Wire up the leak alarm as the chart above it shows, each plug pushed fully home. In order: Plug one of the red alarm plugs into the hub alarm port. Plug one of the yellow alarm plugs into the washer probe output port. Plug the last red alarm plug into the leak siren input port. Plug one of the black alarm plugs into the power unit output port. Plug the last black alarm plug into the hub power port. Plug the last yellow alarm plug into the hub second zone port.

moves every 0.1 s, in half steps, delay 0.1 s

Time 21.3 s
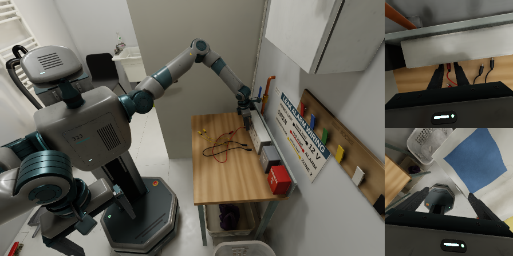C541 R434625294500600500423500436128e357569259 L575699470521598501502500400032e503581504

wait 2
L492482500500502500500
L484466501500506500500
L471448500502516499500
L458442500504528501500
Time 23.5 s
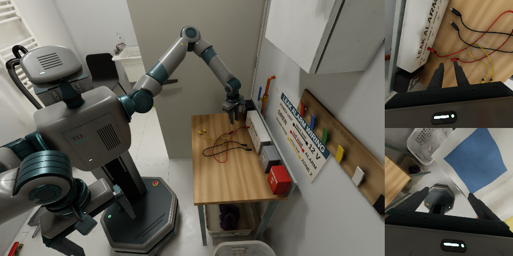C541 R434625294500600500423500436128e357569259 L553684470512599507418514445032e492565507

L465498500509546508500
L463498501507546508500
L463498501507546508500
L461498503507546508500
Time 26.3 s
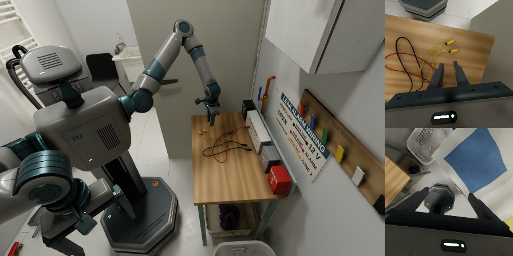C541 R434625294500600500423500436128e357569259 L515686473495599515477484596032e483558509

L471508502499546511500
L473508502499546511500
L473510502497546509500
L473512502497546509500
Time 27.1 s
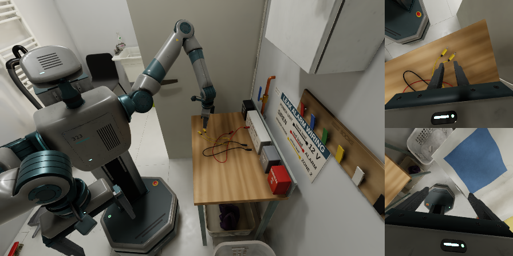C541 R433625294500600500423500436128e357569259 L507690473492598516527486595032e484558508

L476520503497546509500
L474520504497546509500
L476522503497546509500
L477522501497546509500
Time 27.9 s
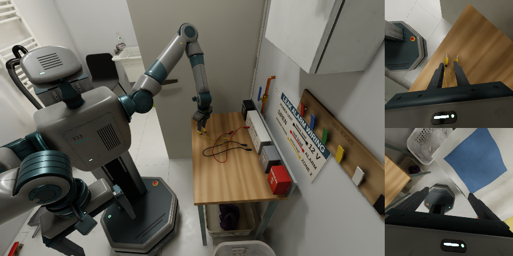C541 R434625294500600500423500436128e357569259 L500698474490598517573495568032e489562507

L488512502497524505500
L490508501499518504500
L494504500499510502500
hold
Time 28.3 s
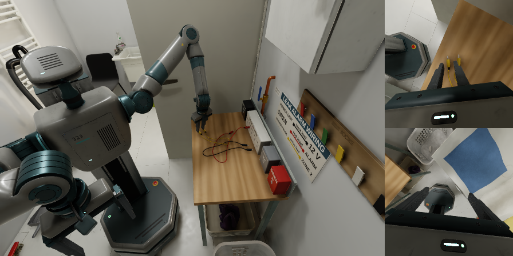C541 R434625294500600500423500436128e357569260 L498701474489598518583499555032e490564507

hold
hold
L498508501
L498520499
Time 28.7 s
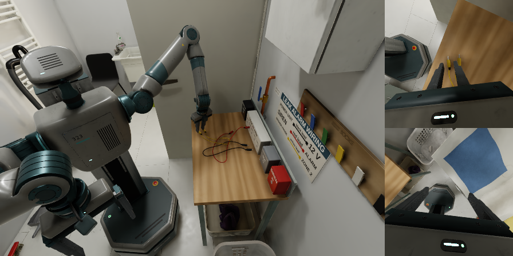C541 R434625294500600500423500436128e357569260 L498701474489598517584500554032e490564507

L498530499
L498532499
L498528501
L496522501
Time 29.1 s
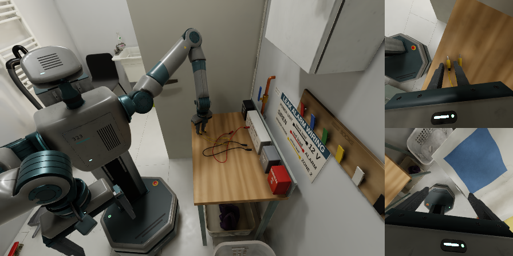C541 R434625294500600500423500436128e357569260 L498706474489598517584500554032e493568507

L496514501
L498508501
hold
hold
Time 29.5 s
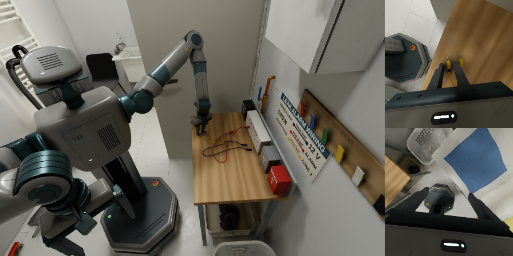C541 R434625294500600500423500436128e357569260 L498708474489598517584500554032e495571507

hold
L498498501500500500468
hold
hold
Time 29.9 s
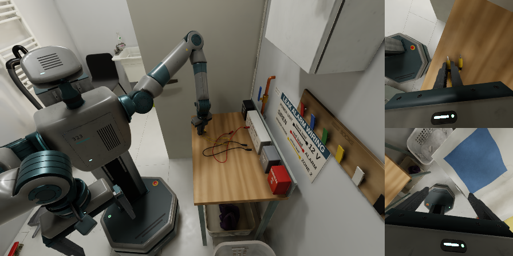C541 R434625294500600500423500436128e357569260 L498709474489598517584500554012e495571507

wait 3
L498490499501494498500
L497478497503484495500
L496462493504472493500
L497452490504462493500
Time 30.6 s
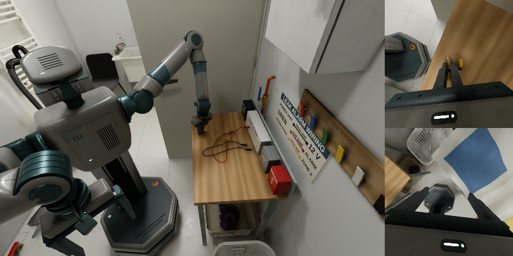C541 R434626294500600500423500436128e357569260 L498708474489598518583499556012e494571507

L498448486503456491500e470472511
L499450484503454491500
L501452481503454491500
L502454479504454493500
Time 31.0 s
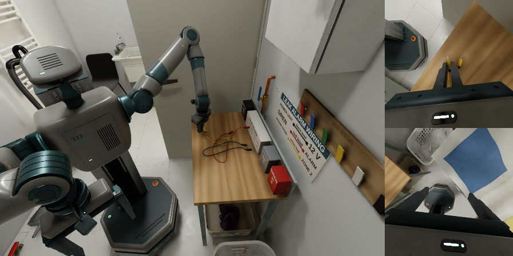C541 R433625294500600500423500436128e357569259 L498700472490598517568494573012e490566509

L505456474502452493500
L505456469502452493500
L506458465500452494500
L507458462500452494500
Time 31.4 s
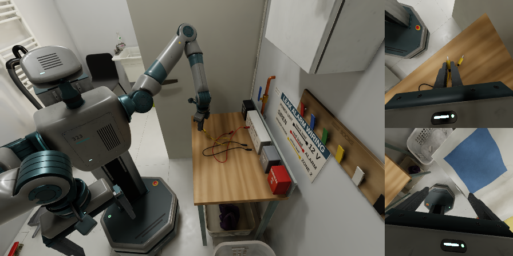C541 R434626294500600500423500436128e357569259 L499693468489598516545490589012e487562509

L509460460500452494500e495500504
L511462459500454494500
L514466456500454494500
L515468454498454494500
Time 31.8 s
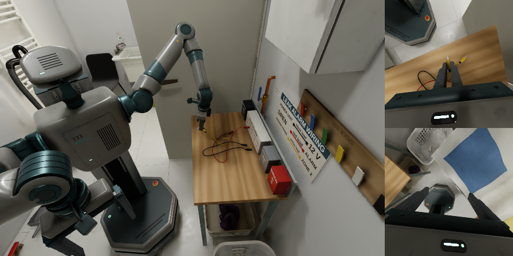C541 R433626294500600500423500436128e357569260 L501686461489598514519488597012e485561509

L515472452501452496500
L513476452501452496500
L513480454501452496500
L513484454503452495500
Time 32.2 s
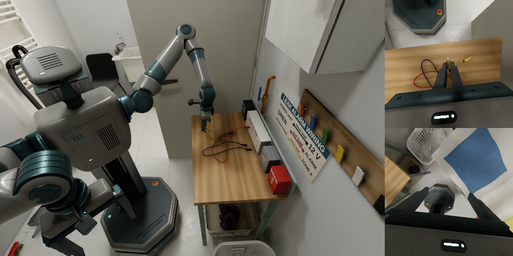C541 R434625294500600500423500436128e357569260 L504682454488599511492488599012e487563509

L515488452503452495500
L516490449504452493500
L519492444504452493500
L520490442504452493500
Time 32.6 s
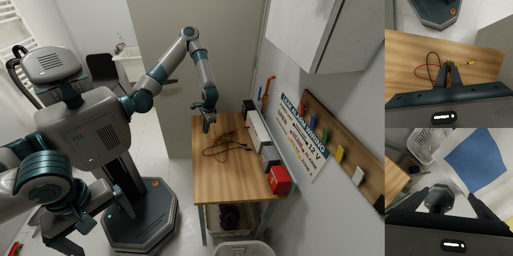C541 R433625294500600500423500436128e357569260 L506680446488599510465487593012e492566506

L523492437504454493500
L523492437502454493500
L525494436503454491500
L527494436503452491500e553576482
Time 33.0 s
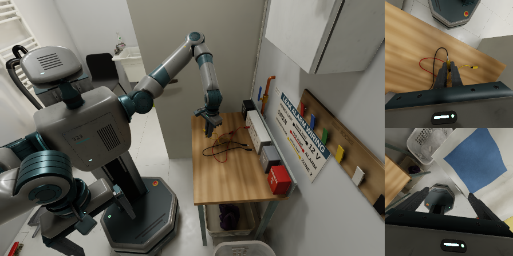C541 R434626294500600500423500436128e357569260 L511678434490599509439487578012e502574502

L527494438503452491500
L528496439503452491500
L528496441503452489500
L528498446501454489500
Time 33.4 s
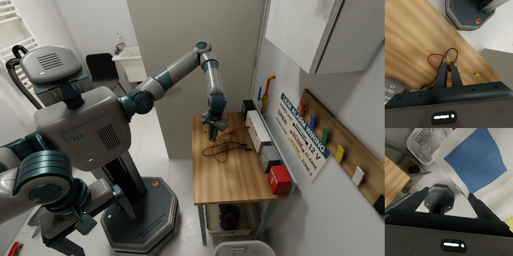C541 R434625294500600500423500436128e357569260 L515678425492599509422488561012e508585499

L527498457501458489500
L522498468500462492500
L522500475500466494500
L526502475502464491500e516634456
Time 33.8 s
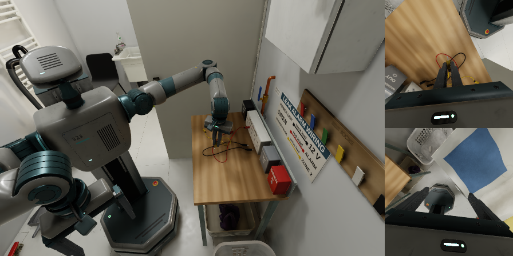C541 R433626294500600500423500436128e357569259 L520678417495600508409493540012e515611496

L528504467502460491500e519602446
L534504461503456489500e523568445
L537506457501454489500e522546449
L540508461500454487500e520528456
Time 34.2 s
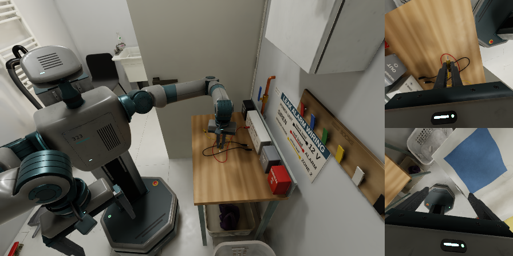C541 R434625294500600500423500436128e357569259 L525678412498600508402496518012e517629489

L541510463498454488500e518518461
L544512466498454486500e516510468
L545514468496454487500e514504471
L543514470496452487500e512502478
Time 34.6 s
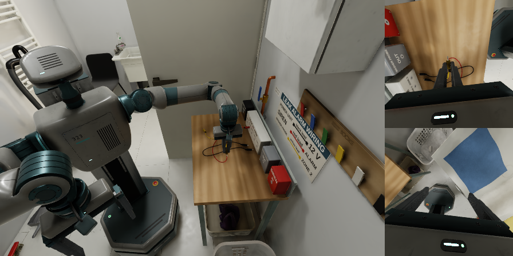C541 R434625294500600500423500436128e357569259 L532680406502600508400503492012e521632482

L543514475494452487500
L542514481494452487500
L540514488495454489500
L539514492495454489500
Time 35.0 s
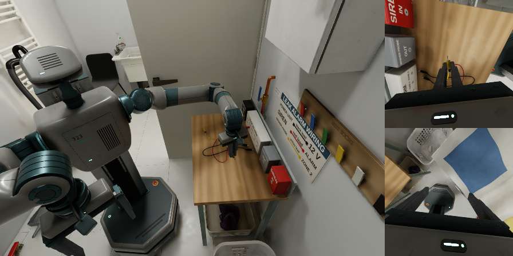C541 R434625294500600500423500436128e357569260 L540683401507600507407509465012e522633479

L536516495493454490500
L534516496493454490500
L533518498493454490500
L531518499491454490500
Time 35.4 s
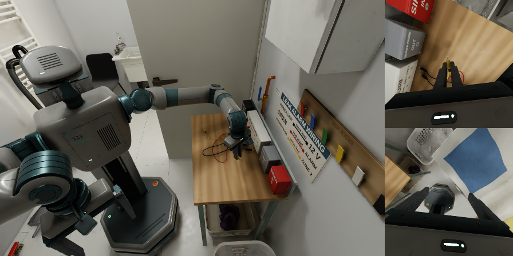C541 R434626294500600500423500436128e357569259 L546686400511599506420512442012e522635478

L529520500491452490500
L529520500489452491500
L529522500489452491500
L532522501489454491500
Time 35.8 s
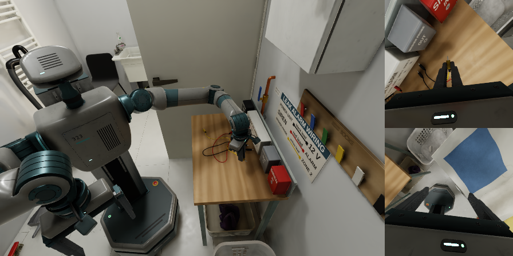C541 R434625294500600500423500436128e357569259 L552690400514599504439512422012e521636479

L534524500489454493500
L535522500489454493500
L539522499489454493500
L542520502489454491500
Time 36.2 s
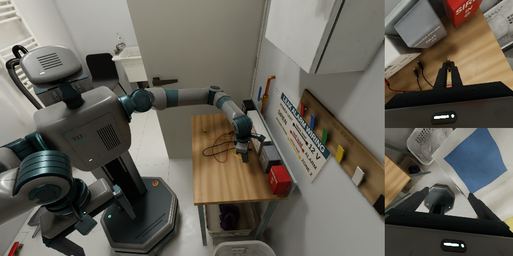C541 R434625294500600500423500436128e357569259 L557694400517598503462509408012e521638479

L547518503487454491500
L546514501488460493500
L544510499490466495500
L535508500493474496500
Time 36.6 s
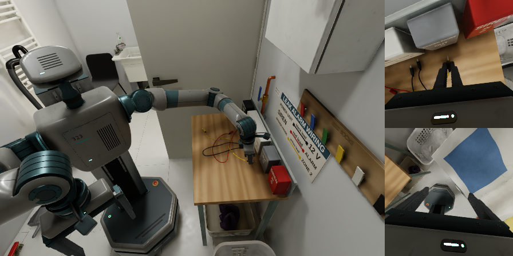C541 R434625294500600500423500436128e357569259 L565698400521598501488504401012e520641478

L527504500494482495500
L517502501497488497500
L509500502
hold
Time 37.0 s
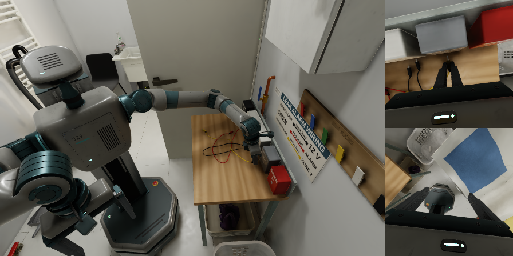C541 R434626294500600500423500436128e357569259 L570699400523597500500500400012e520642477

L500496500
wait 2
L500496500
L504496501
L506496500
